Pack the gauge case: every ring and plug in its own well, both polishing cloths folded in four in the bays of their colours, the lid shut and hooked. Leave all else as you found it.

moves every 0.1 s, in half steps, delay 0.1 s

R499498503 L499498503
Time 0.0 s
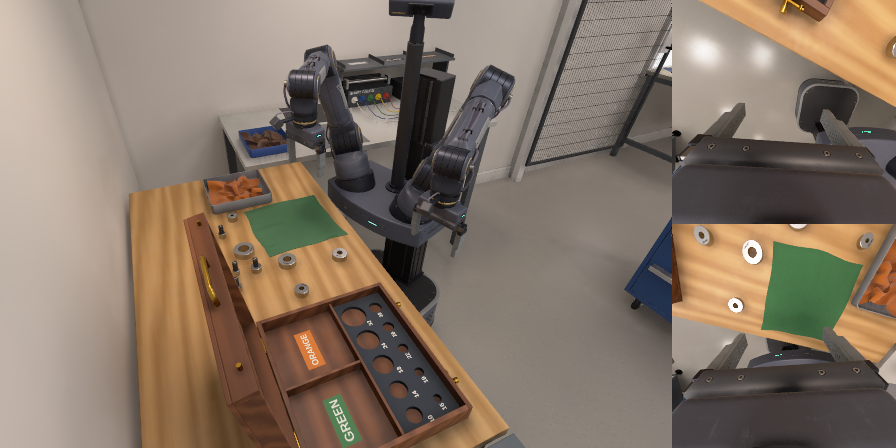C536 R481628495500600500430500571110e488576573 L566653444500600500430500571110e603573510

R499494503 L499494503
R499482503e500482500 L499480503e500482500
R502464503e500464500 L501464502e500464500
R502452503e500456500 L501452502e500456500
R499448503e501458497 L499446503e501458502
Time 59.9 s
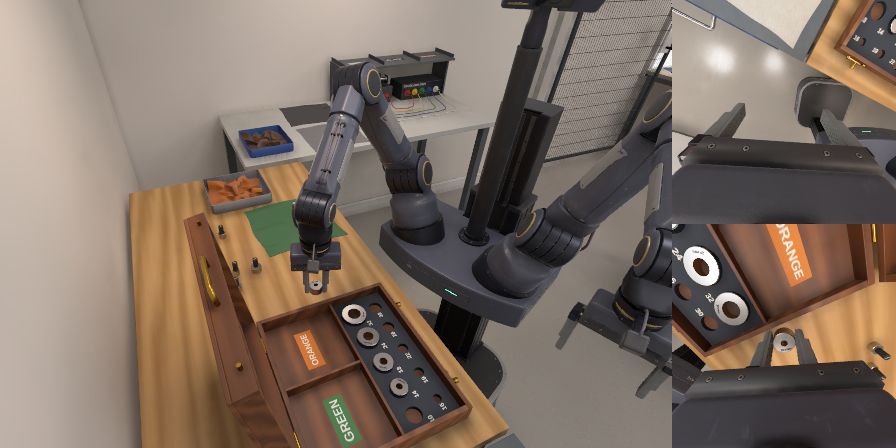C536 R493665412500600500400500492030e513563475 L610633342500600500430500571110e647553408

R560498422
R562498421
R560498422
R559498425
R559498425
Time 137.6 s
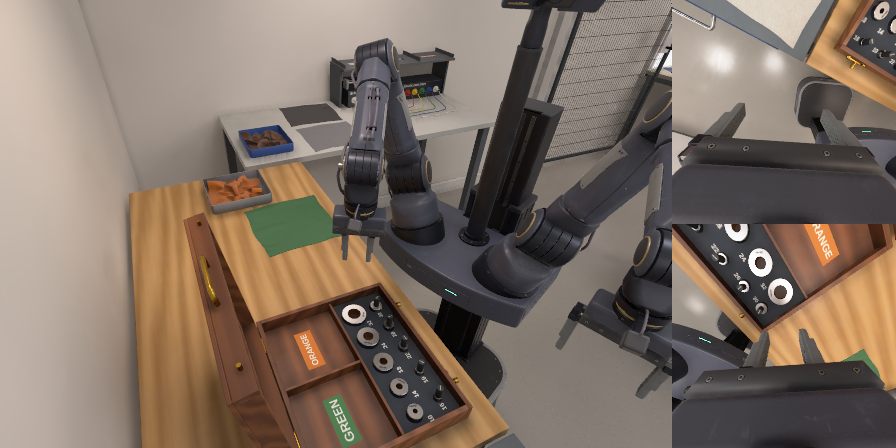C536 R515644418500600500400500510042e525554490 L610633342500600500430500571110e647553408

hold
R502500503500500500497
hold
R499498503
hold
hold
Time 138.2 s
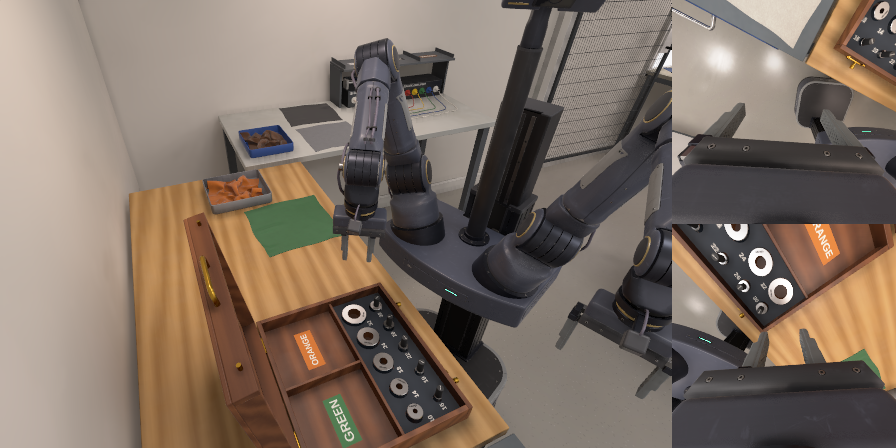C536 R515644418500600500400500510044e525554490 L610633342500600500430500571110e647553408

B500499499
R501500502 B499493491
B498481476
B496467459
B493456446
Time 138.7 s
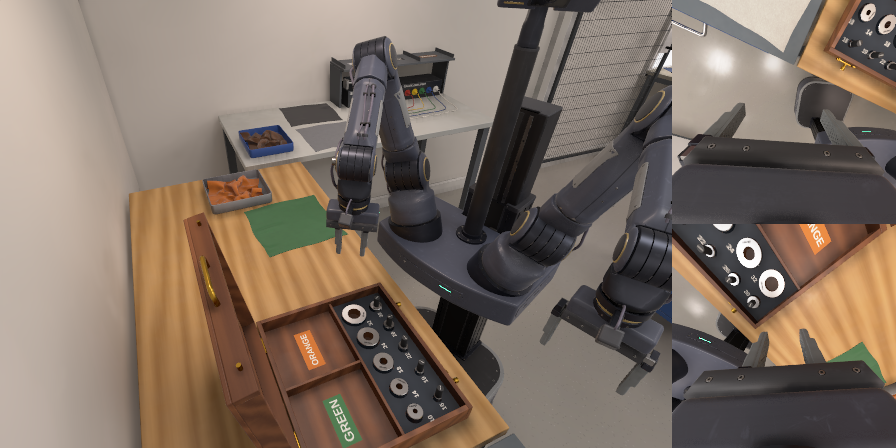C536 R509644427500600501401500515044e523554495 L600634346500600500433499575110e642553409

B492450438
B491448435
B491449435
B493455442
B495465455
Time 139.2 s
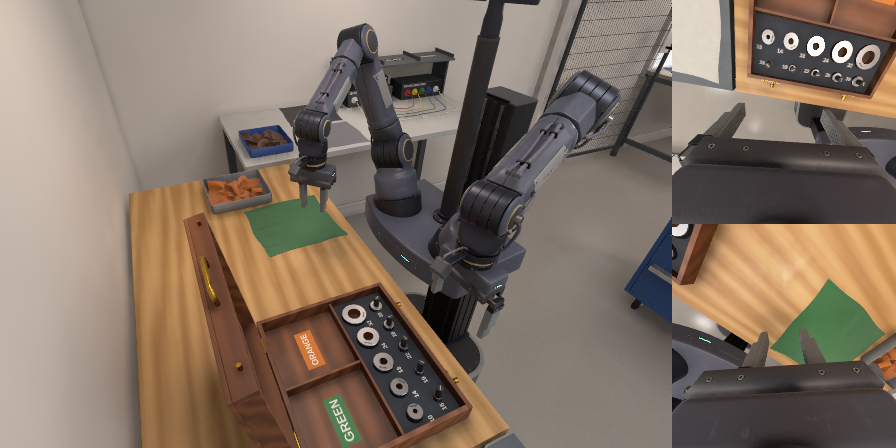C536 R484644478500600500408500539044e515554542 L552633377500600500455500589110e607553428

B497477471
B499490487
hold
hold
hold
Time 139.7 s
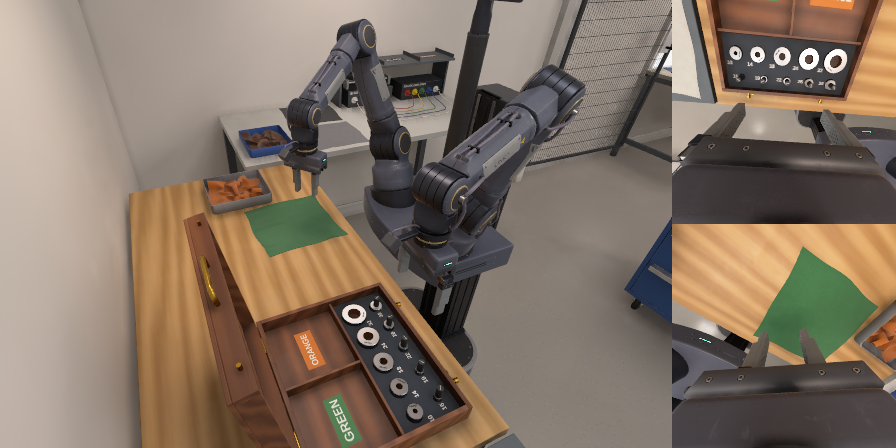C536 R481644488500600500410500544044e515554551 L543634383500600500459500591110e601553432

hold
hold
hold
hold
R498500508500496500500 L493502516500506500500
R495504515500492500500 L483506529500512500493
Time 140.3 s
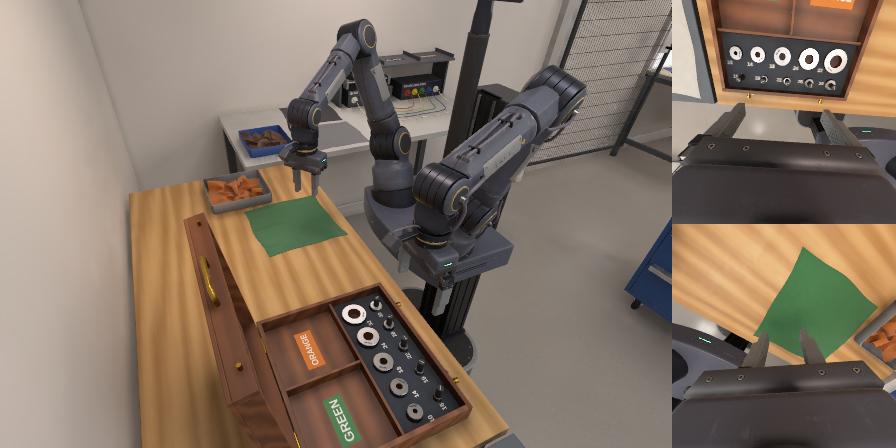C536 R481644488500600500410500544044e515554551 L543634384500600500460500591110e601553432

R489508524500488500500 L472510546500518500500
R483510529500484500500 L464514560500524500487
R482512535500480500500 L457518571500530500500
R479514539500478500500 L456520577500534500487
R480512540500480500500 L456522577500534500500
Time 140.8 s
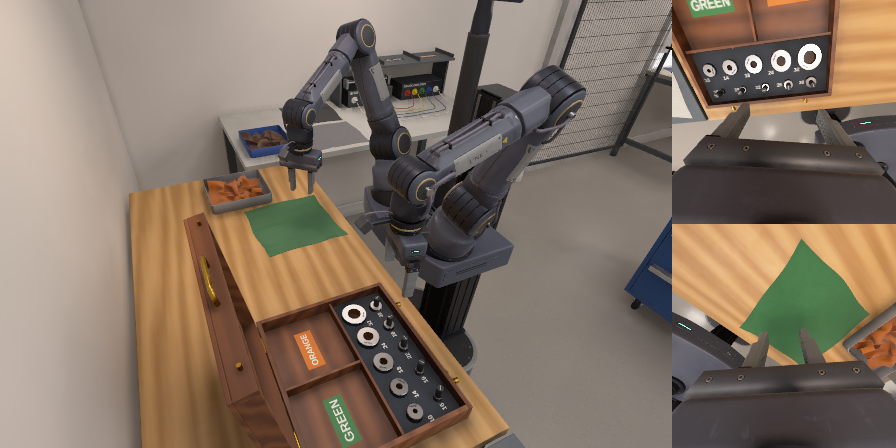C536 R476647497500600500404500528044e515555555 L533638401501600500484500599092e600553431

R479512542500478500500 L454524578501534502494
R478512540498478501500 L454522581501534502500
R479512539500478500500 L454520581500534500494
R482512539500478500500 L454520578500534500500
R480512540501478502503 L454520578501534502494
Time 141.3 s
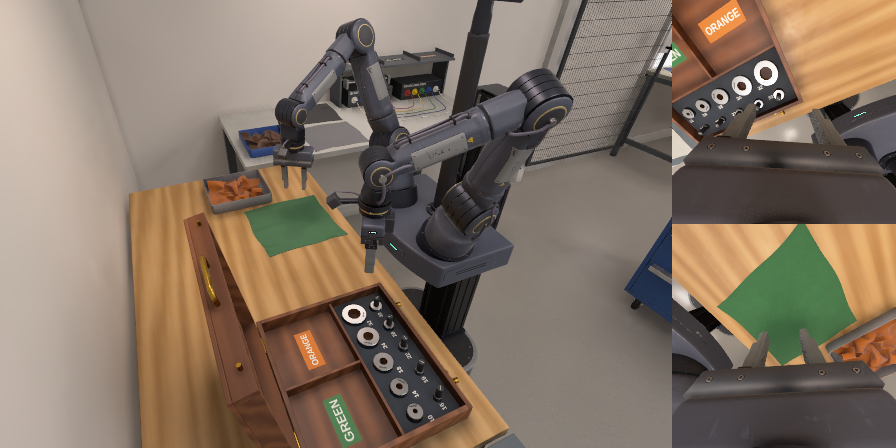C536 R471651506501600500400501509044e515555559 L521644420501600500514500599080e593554427

R480512540501478502500 L456518577501532502500
R481512538500478500500 L455518575501532502495
R481514538500478500500 L452518577501534502500
R481514538500480500503 L453520576500534500494
R480514540500478500496 L454520581500534500500
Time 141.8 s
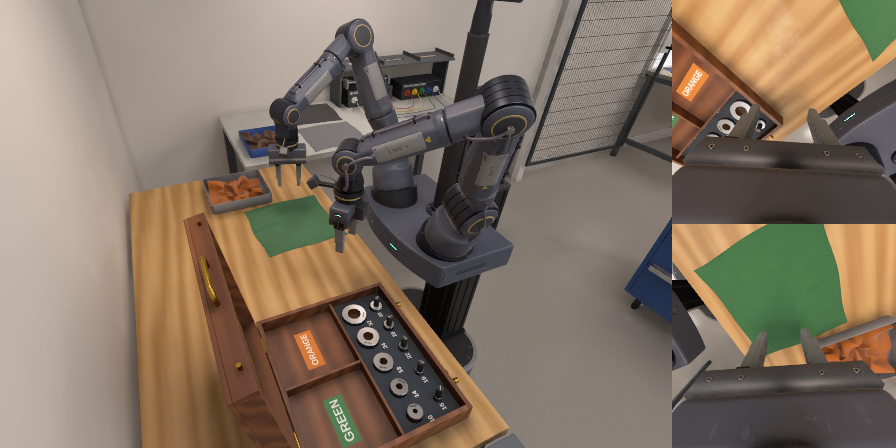C536 R465655517500600500401500488048e514556563 L508650442500600500545500590063e578556424

R479512539500478500500 L453520579501534502494
R479512539500478500500 L452520577501534502500
R480512536501480502505 L452520575501532502494
R480516536501480502500 L452520577500532500500
R480524536500478500500 L451522580500534500494
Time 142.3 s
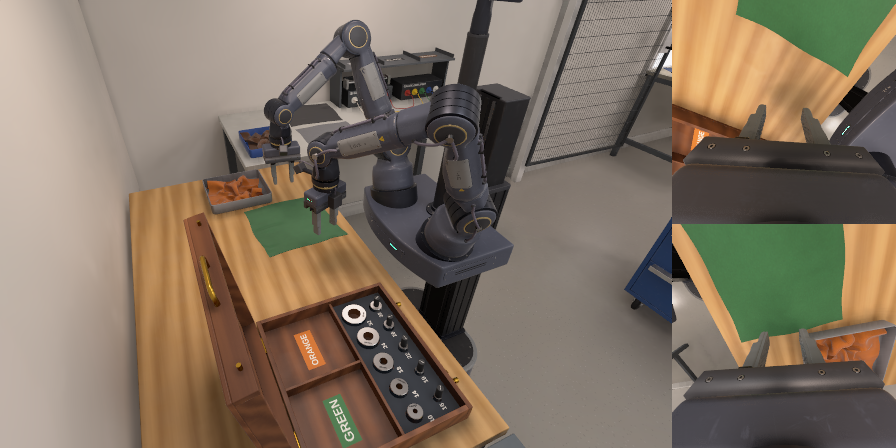C536 R458659528500600500406500466043e512557566 L493656465500600500573500569051e551563428

R482536535500480500500 L453526579501534502500
R486546530500484500500 L457532574501532502500
R493554519500490500500 L466552559501526502500e433542528
R498558508 L475570544501518502500e438546522
R501552502 L489574521501510502500
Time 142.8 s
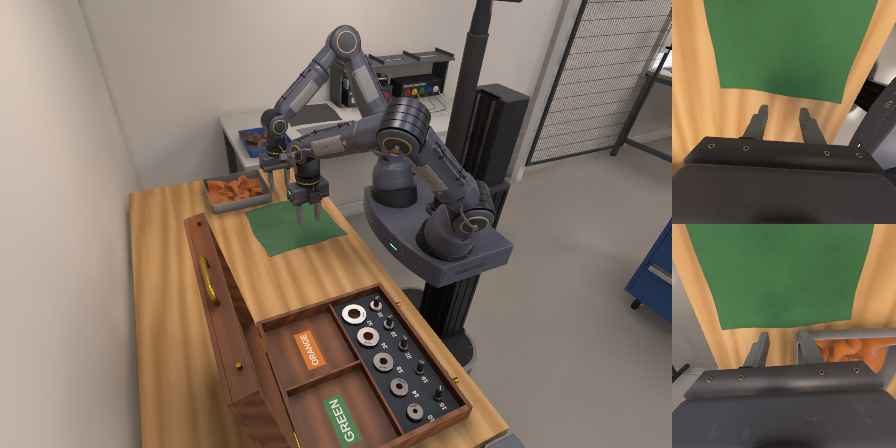C536 R455671535501600500411501455043e506560566 L482667482500600500588499548045e535571435

R503544501 L500566507501502502503
R504530500 L504546500
R503518498 L504530500
R502508499 L503512498
L503504498500500500503
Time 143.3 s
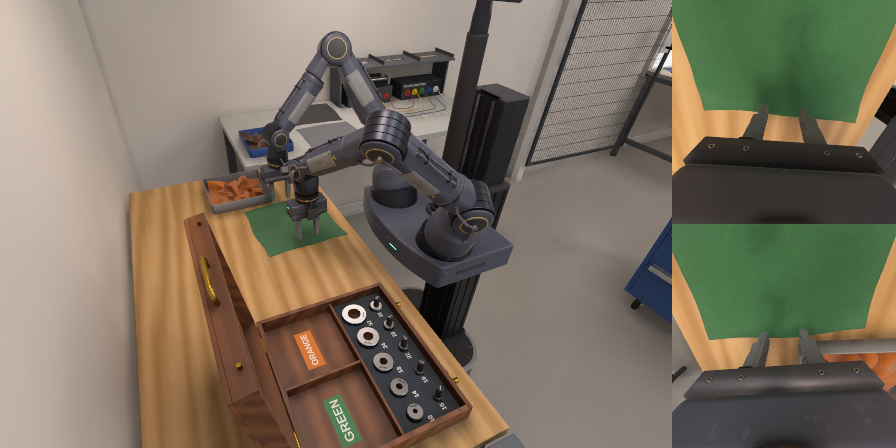C536 R455681535501600500411501455043e500564564 L481681484500600500589500546048e527578438

L503498498500500500494
hold
L502498499
L502500499500500500505
hold
hold
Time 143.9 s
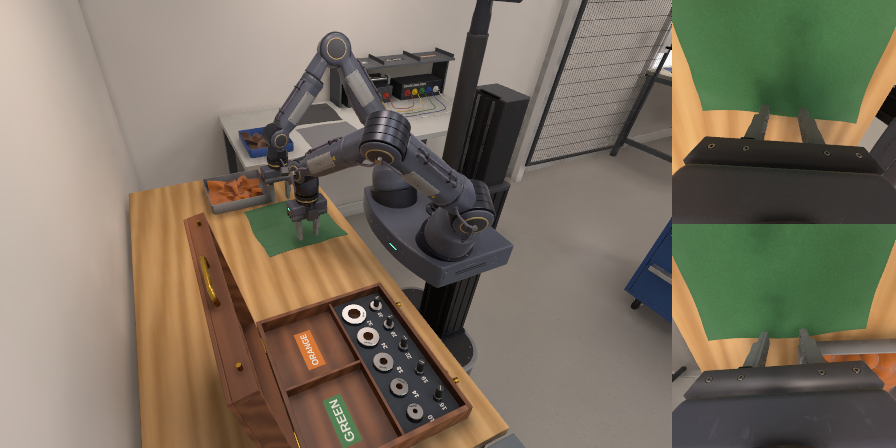C536 R455681535501600500411501455043e499564564 L482681484500600500589500546042e527578438

L503498501
hold
hold
L502498499
hold
hold
L503498498
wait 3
R503500498 L502500499
R503502498501498502500 L502504499
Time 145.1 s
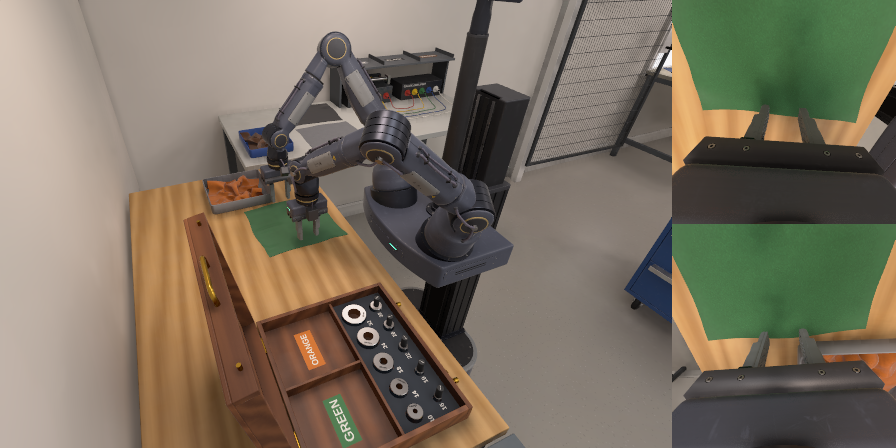C536 R455681535500600500411501455043e499564564 L482681484500600500589500546042e527578438

R503508498 L502510499
R503512498 L502514499498500501500
R503512498498500501500 L501514497
R505512497 L501512497
R502508496 L502508496
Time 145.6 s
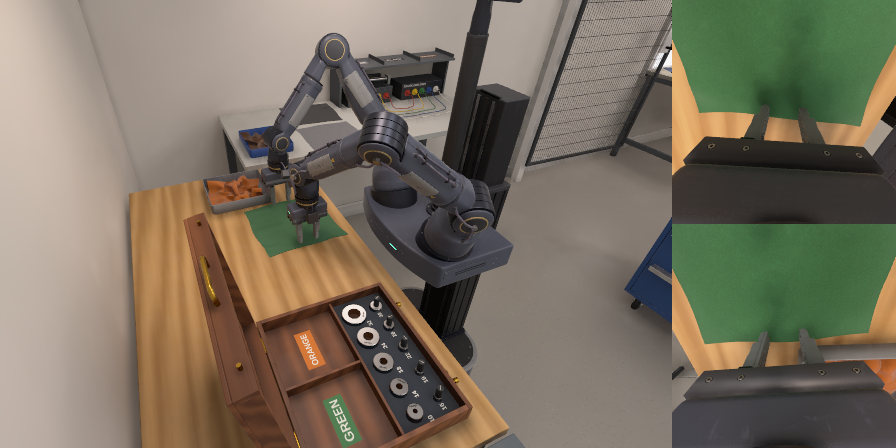C536 R455683535500600500411500454043e498565563 L481684484500600500589500546042e526579439

R501504497 L502504496
L502502499
hold
hold
hold
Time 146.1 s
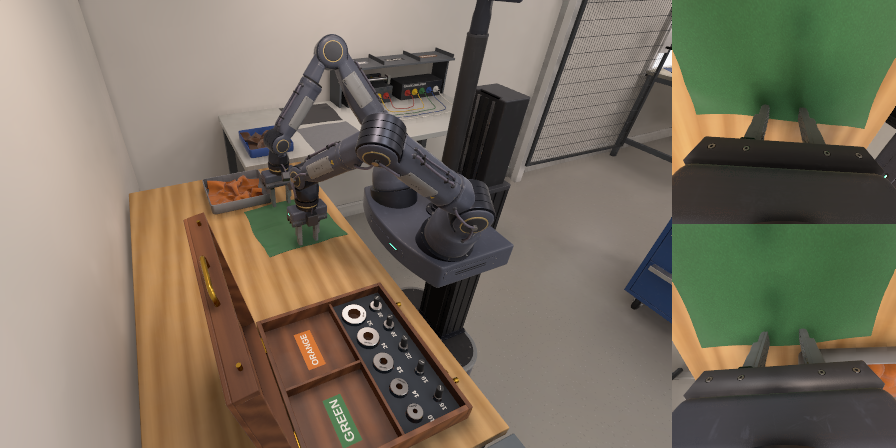C536 R455685534500600500411500454043e497566562 L481685484500600500589500546042e525580439

hold
R502502499 L502502499
R502504499 L502504499
R502504499 L502506499
R502502499 L502504499
R502504499 L502506499
hold
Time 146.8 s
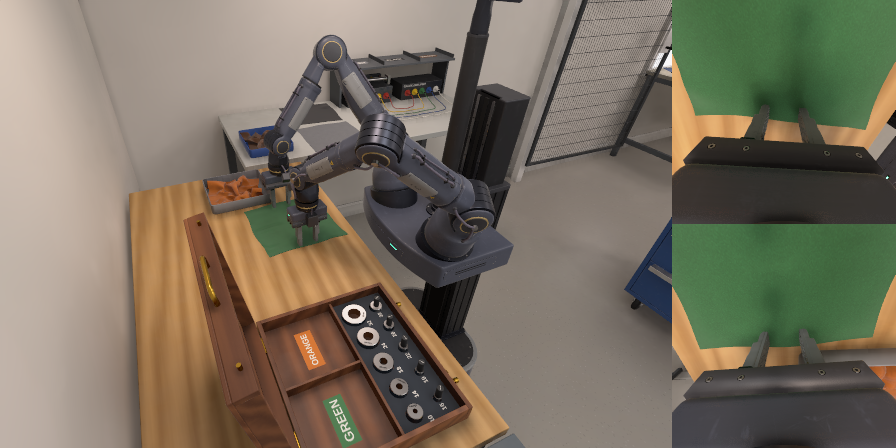C536 R455686534499600500411500454043e496566562 L481686484500600500589500546042e525580439

R502504499500498500497
R503504501500498500496
R503504501500500500509
R502504499500500500490
R502504499500500500503
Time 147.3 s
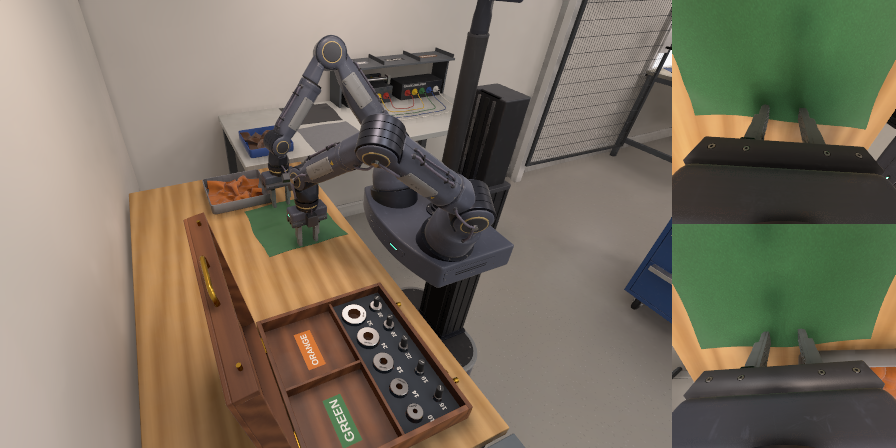C536 R455686534500600500412500453039e496567562 L481686484500600500589500546042e525580439

hold
hold
hold
hold
hold
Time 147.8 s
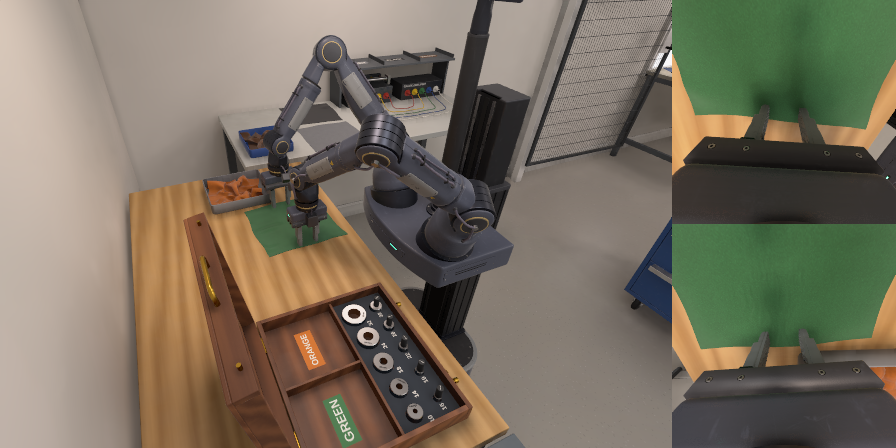C536 R455686534500600500412500453042e496567562 L481686484500600500589500546042e525580439

R503504501500500500494 L502504499501500502494
hold
hold
hold
hold
hold
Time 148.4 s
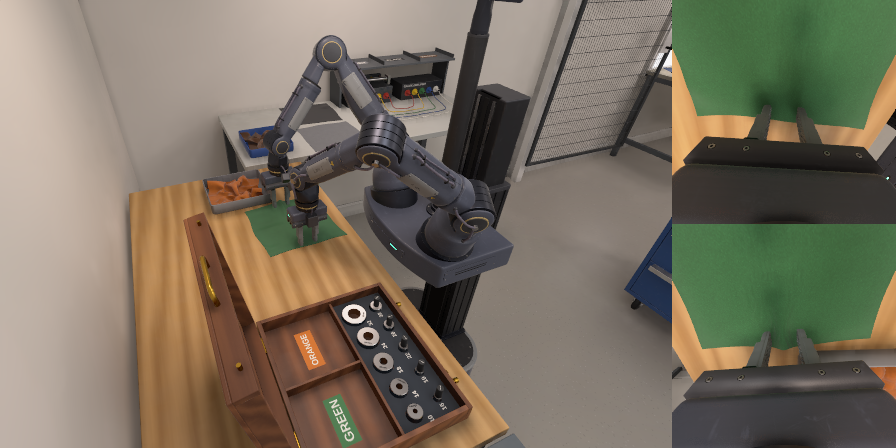C536 R455686534500600500412500453036e496567562 L481686484499600500589500546036e525580439

R504504500500500500495 L503504498498500501495
hold
hold
hold
R503502501500500500494 L502504499500500500495
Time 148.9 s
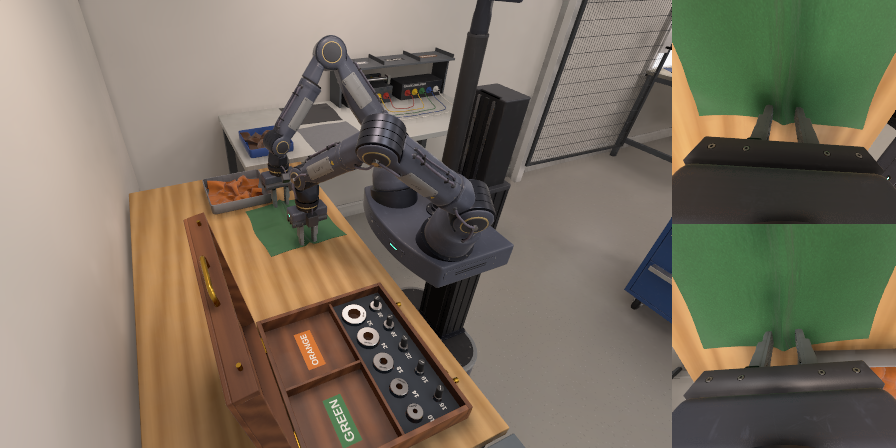C536 R455686534500600500412500453031e496566562 L481686484499600500589501546031e525580439

hold
R503504501
hold
R503504501500500500495 L502506499500500500494
hold
hold
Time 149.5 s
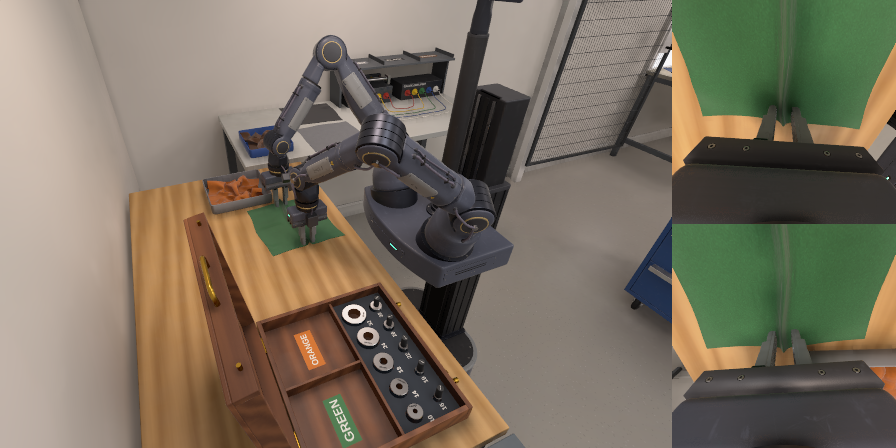C536 R455686534500600500412500453021e496566562 L481686484500600500589500546020e525580439

L503504498
R503504501500500500494 L503504498500500500495
hold
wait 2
R503504501500500500495 L503506501498500501494
hold
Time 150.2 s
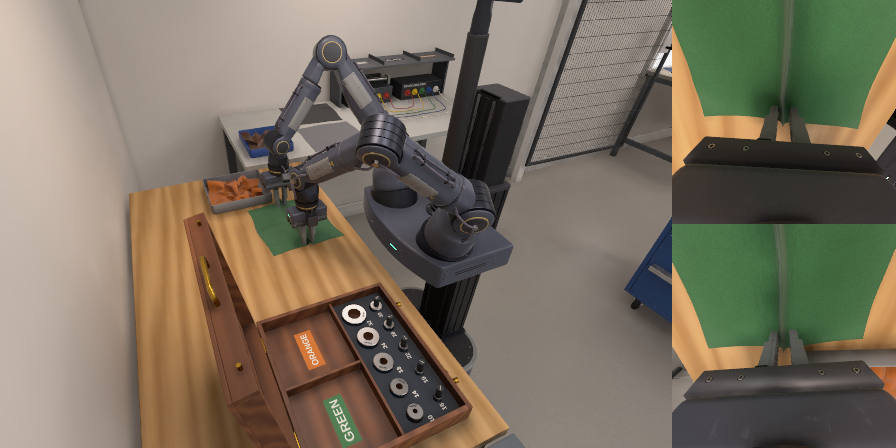C536 R455686534499600500412500453015e496566562 L481686483500600500589500546016e525580439

hold
L502504499
R503504501500500500497 L502504499500500500497
hold
L504504500500500500504
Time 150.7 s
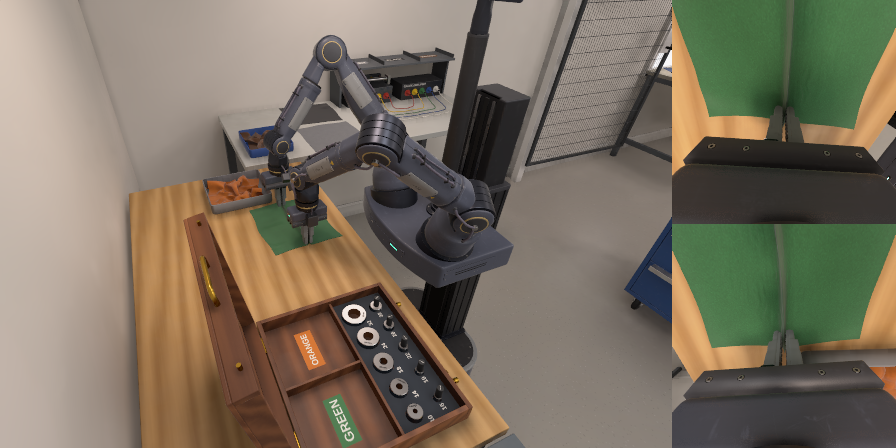C536 R455686534499600500412500453005e496566562 L481686484499600500589501546004e525580439

hold
R504502500500500500495 L504506500500500500495
hold
R502504499 L504504500
hold
hold
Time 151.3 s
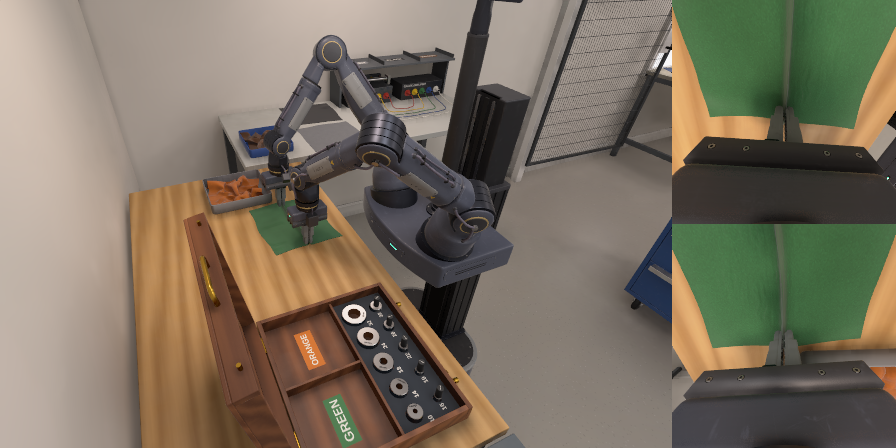C536 R455686534499600500412500453002e496566562 L481686484499600500589501546002e525580439

hold
L502506499
hold
hold
L503504498
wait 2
R503496501 L503496501
R504486500 L503486501
R504470500 L504470500
R503454498 L504458500
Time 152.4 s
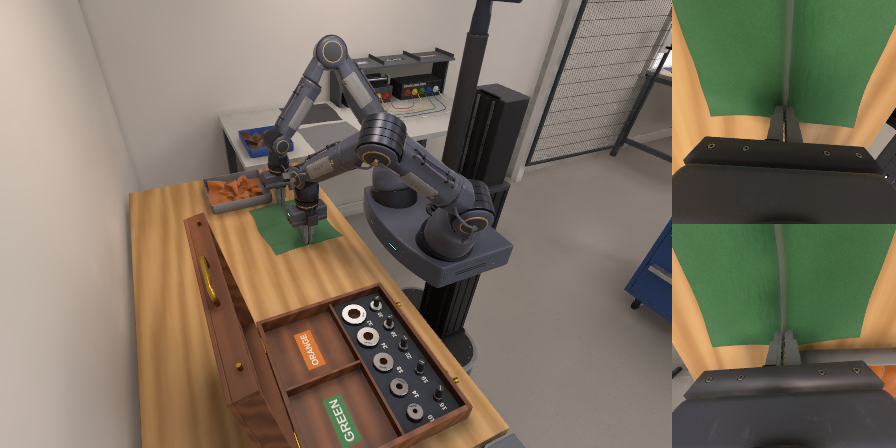C536 R455685534500600500412500453002e497566562 L481685484499600500589501546002e526579439

R504450495 L505452497
R504448491 L505450492
R508448486 L509450487
R510448482 L509448485
R512452481 L510450482
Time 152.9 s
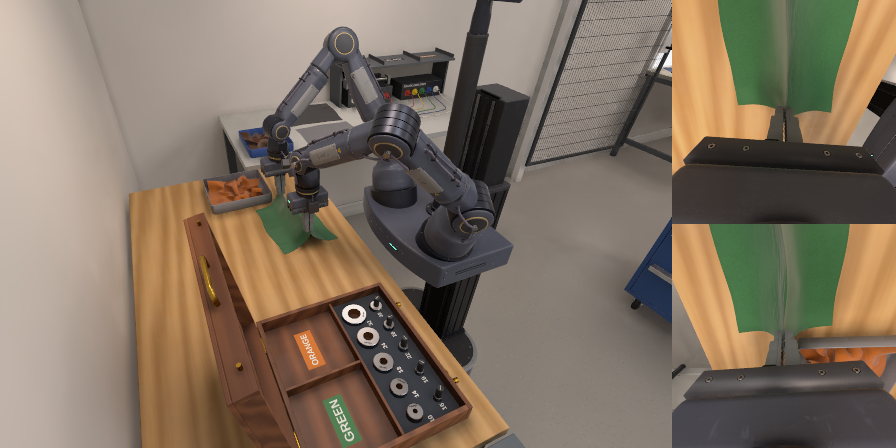C536 R456672532499600500412500453002e505561565 L482672482499600500589501546002e532573436

R510452482 L510450482
R512450481 L511448479
R512452481 L509448480
R510454482 L507454481
R508462486 L507462484
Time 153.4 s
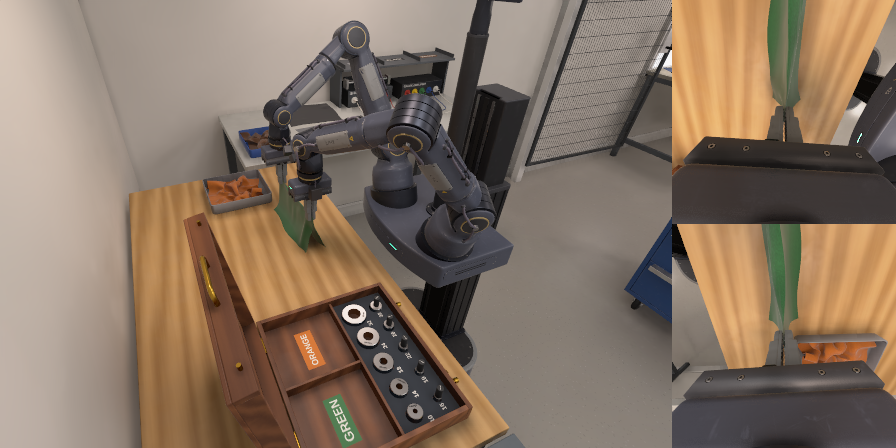C536 R458658527499600500412500453002e513557566 L484658477499600500589501546002e541567433

R505472490 L508472490
R506482494 L507482493
R503492498
L502496499
hold
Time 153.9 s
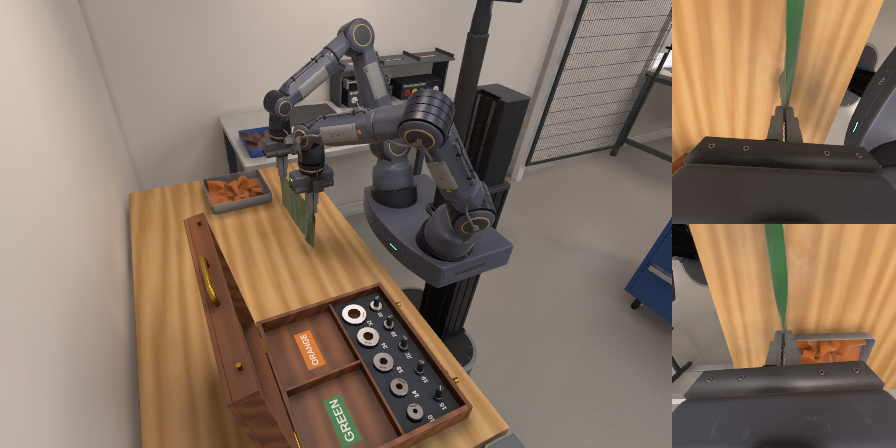C536 R460652525500600500412500453002e515556567 L486651474499600500589501546002e545565431

L503500501
hold
hold
hold
hold
R504498500500506500500 L496498498500506500500
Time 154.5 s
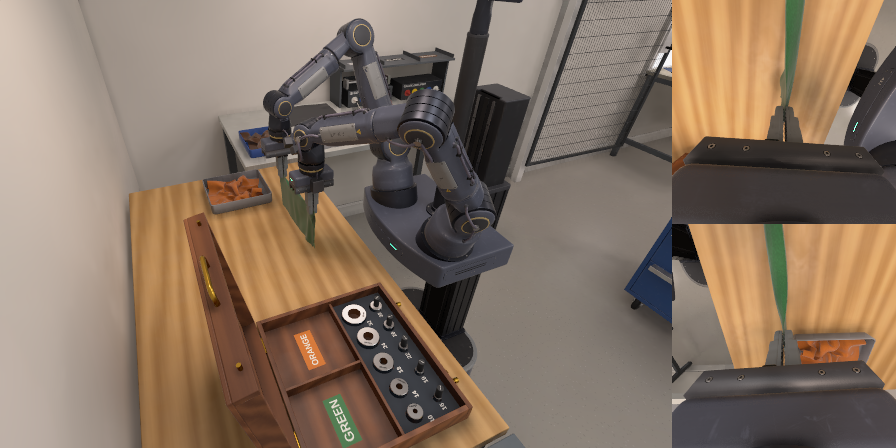C536 R459652525500600500412500453002e515556567 L486651474499600500589501546002e545565431

R507496503498512501500 L489500493501512502500
R509496504499518503500 L476502489501518502500
R512498504500524504500 L467500485500524504500
R517498504500528504500 L462500484500528504500
R518498503499532503500 L460500485500530504500
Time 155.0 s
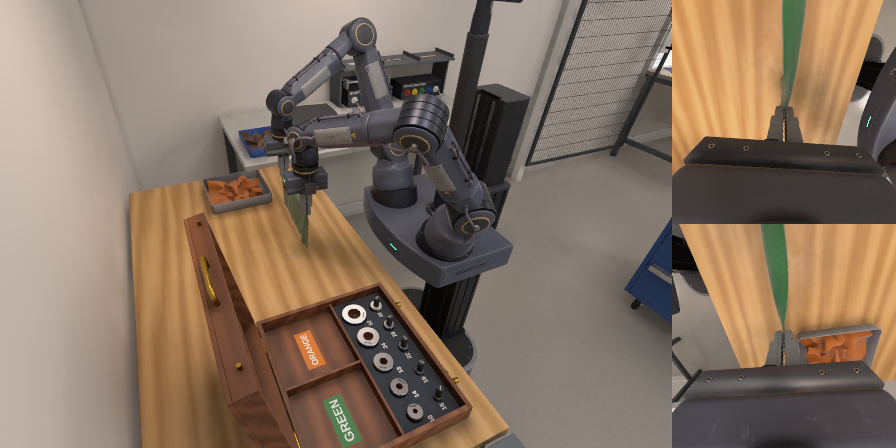C536 R461652526498600500406498465002e517556567 L480652472498600500594502534002e542567430

R517498501501532502500 L458500486499532506500
R518496498502532503500 L458500489499532506500
R520496497500532504500 L457500492500532504500
R518498496500532504500 L457500492500532504500
R517498494500532504500 L454498494500532504500
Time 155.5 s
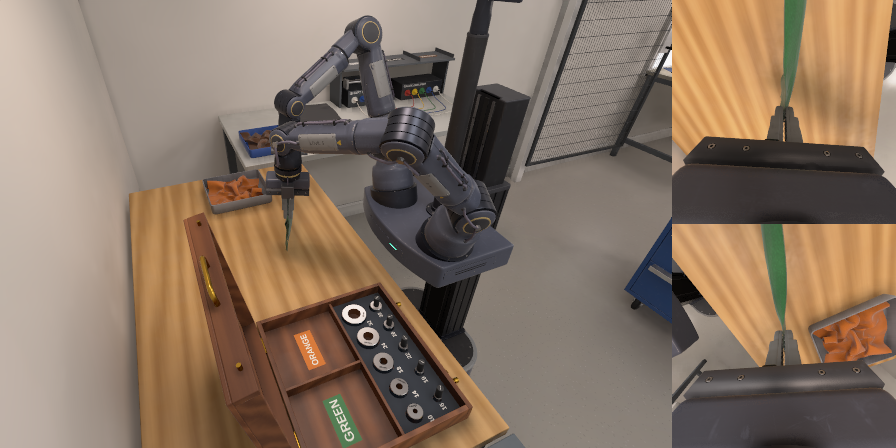C536 R465651526495600502400495495002e521554568 L468652469495600502600505504002e536573428

R518498491500532504500 L454498498500532504500
R520498490500532504500 L455500500500532504500
R520500487499532503500 L453500501501532506500
R519500486499532503500 L454498503501532506500
R518500484500532504500 L458496505499532506500
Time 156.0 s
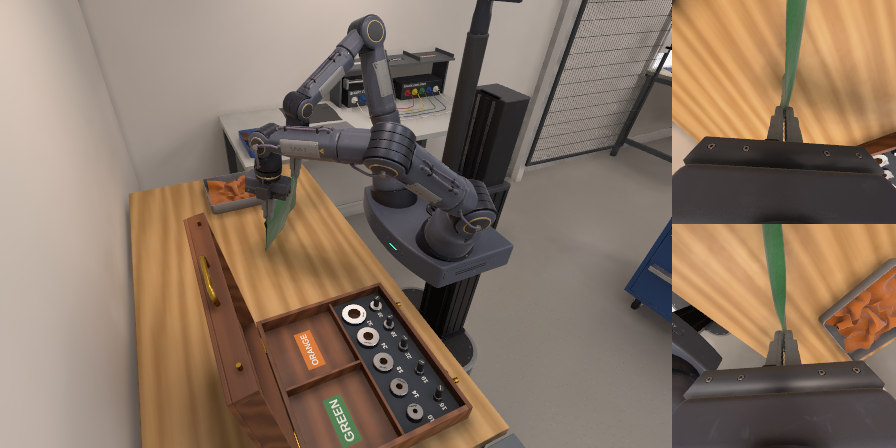C536 R470651523492600504405491529002e524554568 L453652469492600505595510471002e526583430

R517500482500532504500 L459496507499532506500
R516500480500532504500 L460496508500532504500
R517502478500532504500 L463498509500532504500
R517504475500530504500 L468500508501530506500
R522512472503522505500 L486510497504522510500e493520481
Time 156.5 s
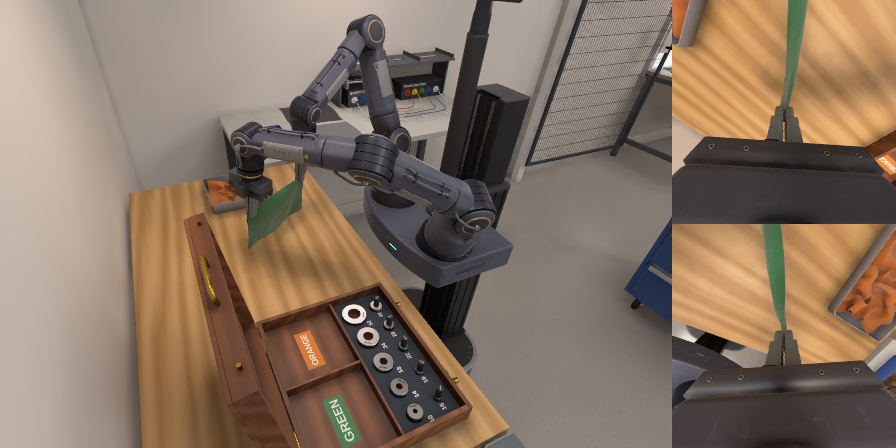C536 R474652518489599507417487554002e523553566 L443652471490599508583512446002e520589434

R529522470505514508500 L508522486506514510500e512506455
R531528471507506512500 L523528476507506512500
R532532473509502511500 L531528474509502511500
R532530475509500511500 L532528473509500511500
R533528477507500512500 L532530475509500511500
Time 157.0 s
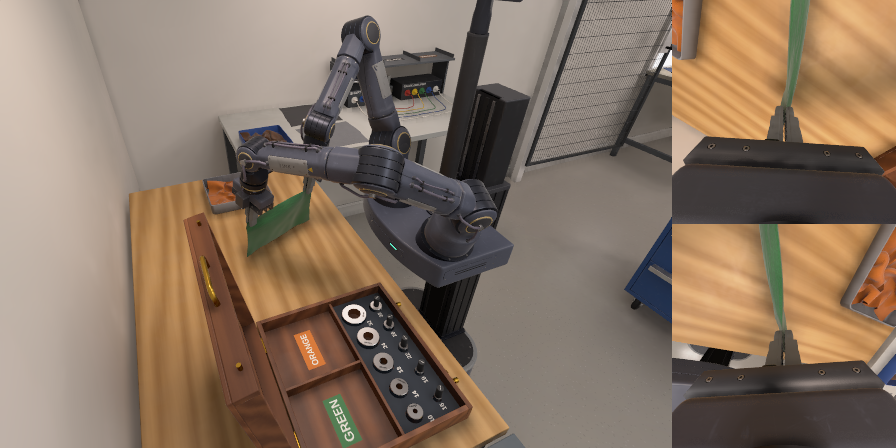C536 R482659509482597516425476562002e518553555 L445659466481597515574524437002e526589420

R532528475507500512500 L534530474509500511500
R531528474509500511500 L532528473509500511500
R532528475509500511500 L534528474509500511500
R534530474509500511500 L535528476509500511500
R532530475508500509500 L532530475509500511500
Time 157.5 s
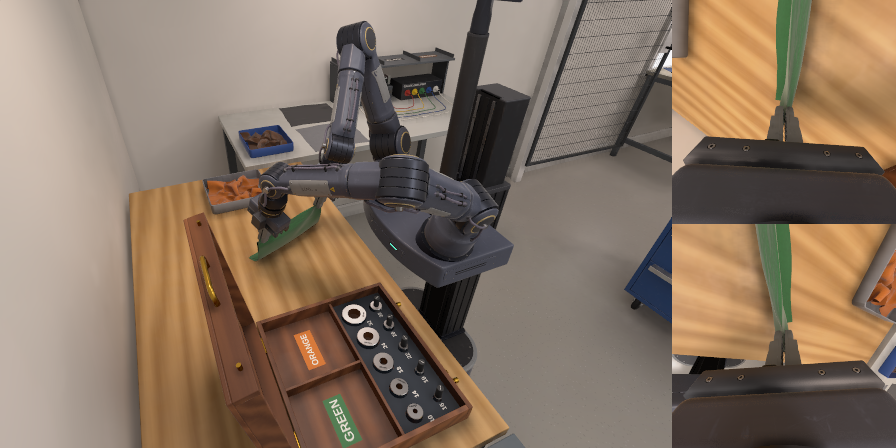C536 R490667502471593524429463559002e515555539 L454667459471593523571537440002e537588408

R531530474508500509500 L529530475509500511500
R530528476508500509500 L530528476509500511500
R533528477509500511500 L530528476509500511500
R533530477507500512500 L530528476509502511500
R532530475507500512500 L530526476509502511500
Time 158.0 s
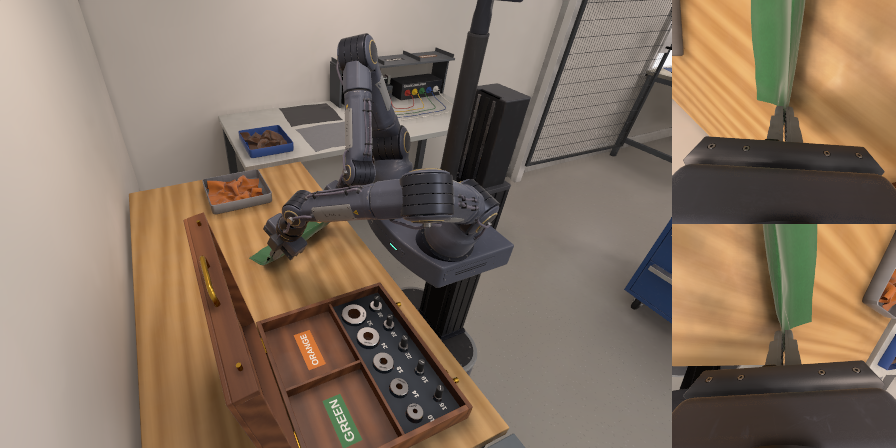C536 R498675496463588531432452556002e516559522 L461675453463588530567548443002e544589400

R528526478508500509500 L526524477508500509500
R524522482507500507500 L521522480507500507500
R517516489503502505500 L516516488503500505500
R511510495502502503500 L510510494502500503500
R506504499 L505504497
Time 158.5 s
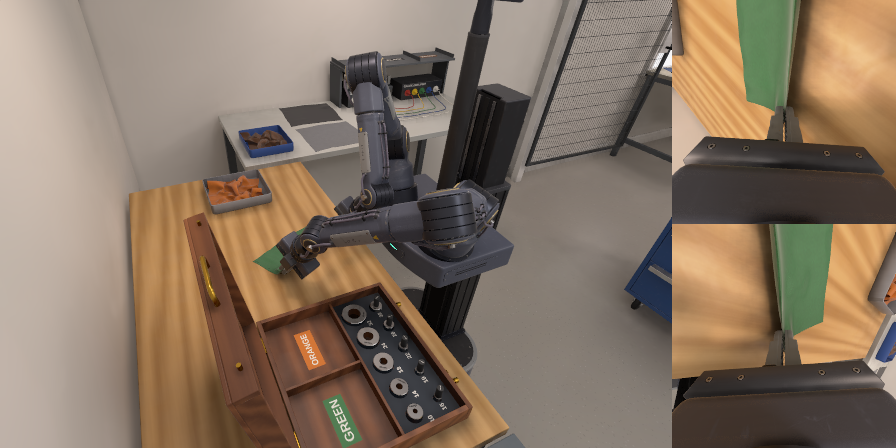C536 R504682490456582536437443553002e520565506 L467681447457582537563557447002e552594392

hold
hold
hold
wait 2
R500500504 L499498503
hold
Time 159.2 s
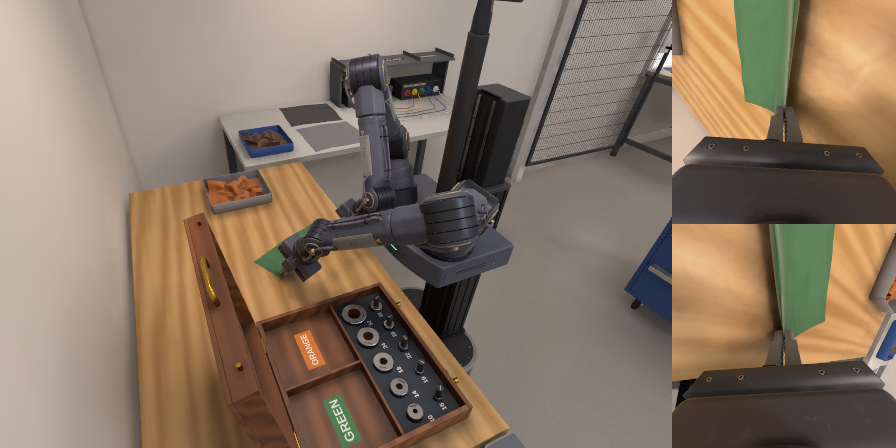C536 R505682490456582537438443553002e521566504 L468682446456582537562557447002e553594391

hold
hold
R502498503500500500516 L499498503500500500516
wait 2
L501500502
R501500502
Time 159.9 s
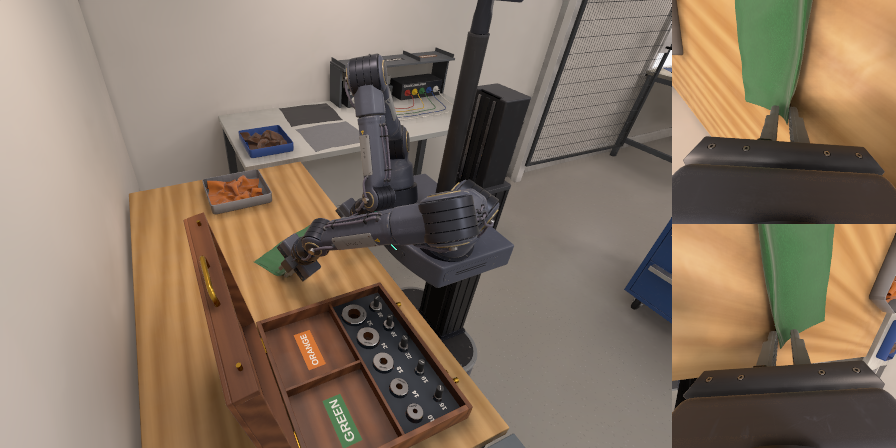C536 R505682490456582537437443553018e521566505 L468682446456582537562557447018e552594391

hold
hold
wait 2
R505490497 L508488497
R512478493 L515478493
R516462488499496498500 L522464486499498498500
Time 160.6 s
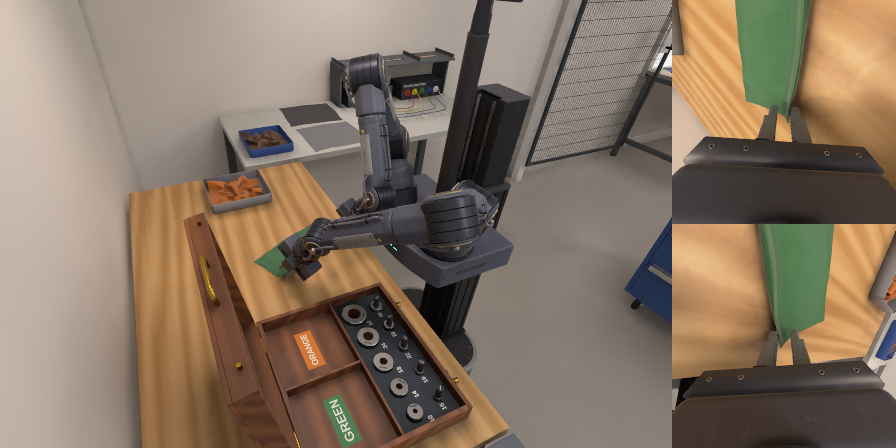C536 R506681489456582537437443553018e521565505 L469681446456582537563557447018e553594391

R513452490499492494504 L527456483498494497504
R494458506497486488500 L525462487495486489500
R470468524494478483508 L519470493496478482508
R459474533493474478500 L513476499493474478500
R459476533493472478503 L512476497492472479507
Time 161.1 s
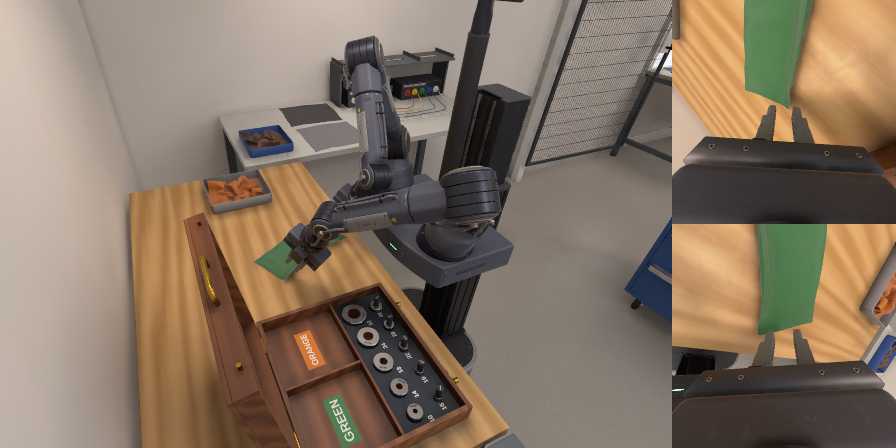C536 R502670491462589527423454543026e517557524 L475671442462588527577547456026e560581397

R461478532493472481500 L512476497492472479500
R462476531493472481504 L515476498493472478504
R461476532493472478500 L515478498493472478500
R461478532493474478503 L513478499493474478503
R462478533494474480500 L513476499493474478500
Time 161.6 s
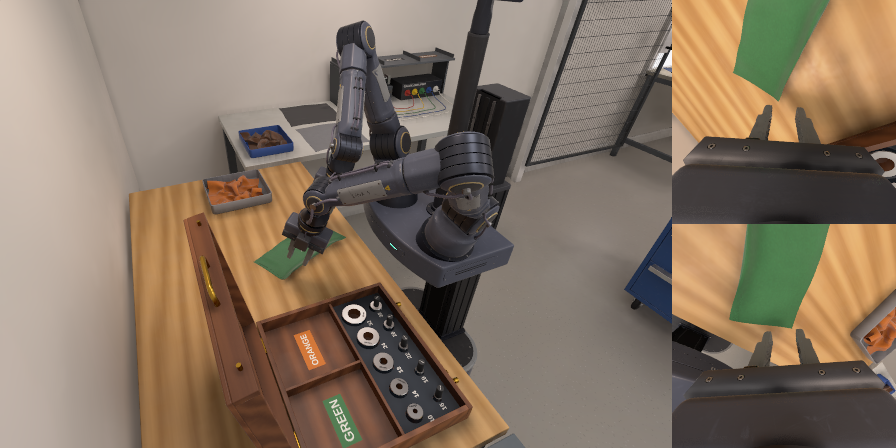C536 R492665499474596513407472525036e515554545 L478665441473595514592529474037e558574405

R461478536494472480504 L515476498493472478504
R462476533493472478500 L515478498492474479500
R462474533493472478500 L515478498492474479500
R469478529494476483500 L515480498493476481500
R473482524495478484504 L513482499494480483504
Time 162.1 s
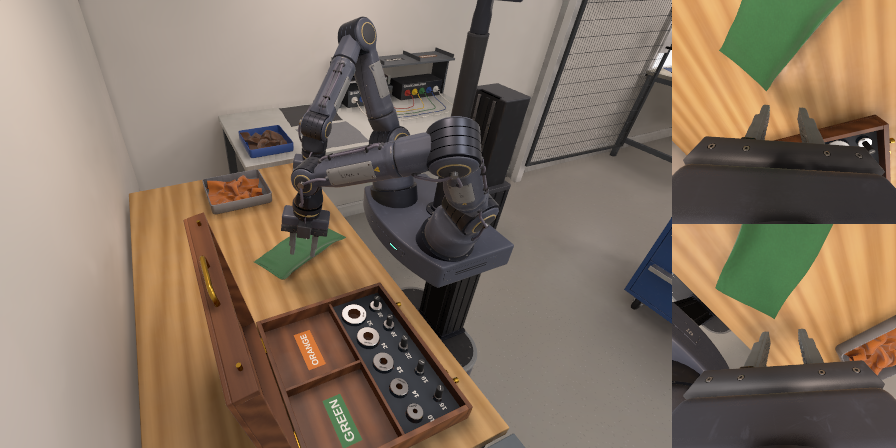C536 R480658509494600502400494500040e517555563 L482659440493600502600507500040e554570413

R482488516496484490500 L509488499497486488500
R489492512499490494500 L506492499497490492500
hold
R499498503
hold
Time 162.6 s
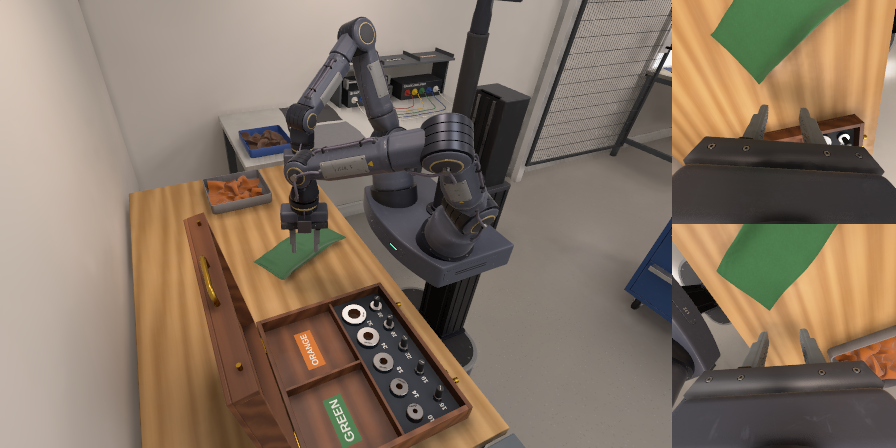C536 R477656511500600500400500491044e516555565 L483657440499600500600501508044e552570414

hold
hold
hold
R503500498 L504500500
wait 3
R499502494500494500500 L503502508503494501500
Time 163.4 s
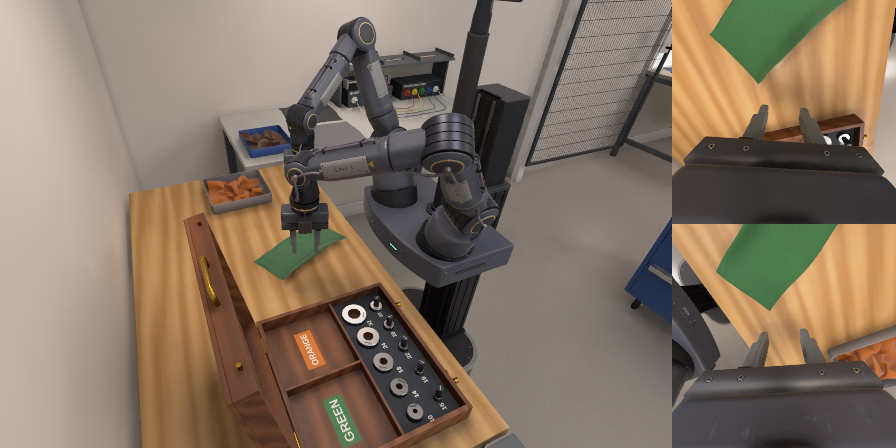C536 R477656511500600500400500492044e516555565 L483657439499600500600501508044e552569414

R496506486499488498500 L504506514503488501500
R491510478496482498500 L505510523503482501500
R487514472494476499500 L507514531504476502500e495502503
R486518466494470499500 L509516537505470504500
R486520462496468498500 L507518538505468504500
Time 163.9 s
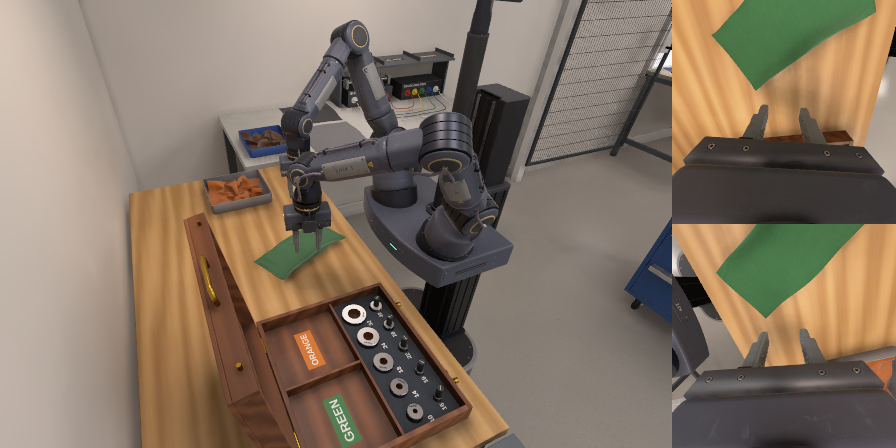C536 R475659506501600497403501475044e511557562 L484660445498600502597501524044e551569415

R483522461494468499500 L507518541507468503500
R482520464493468497500 L507518538507468503500
R484518463493468497500 L510518539505468504500
R484520463494468499500 L508520540505468504500
R483520461494466499500 L508520540507466503500
